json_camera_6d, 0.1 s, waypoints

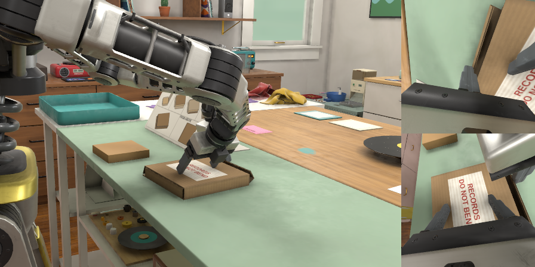R -7 81 1192, -38 59 71, 83 -11 54, 90. L 70 65 1294, 23 89 39, -79 40 -46, 0. Base. Camera 402, 2 -97 -23
{"right": {"position": [-0.007, 0.081, 1.192], "rotation": [-0.400, -0.798, 0.451, 0.834, -0.113, 0.541], "gripper": 0.090}, "left": {"position": [0.070, 0.065, 1.294], "rotation": [0.563, 0.201, -0.802, -0.794, 0.402, -0.456], "gripper": 0.000}, "base": [0.000, 0.000, 0.000]}

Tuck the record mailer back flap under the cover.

{"right": {"position": [-0.008, 0.096, 1.194], "rotation": [-0.405, -0.785, 0.469, 0.835, -0.108, 0.540], "gripper": 0.090}, "left": {"position": [0.060, 0.076, 1.291], "rotation": [0.562, 0.207, -0.801, -0.821, 0.260, -0.508], "gripper": 0.000}, "base": [0.001, 0.000, 0.000]}
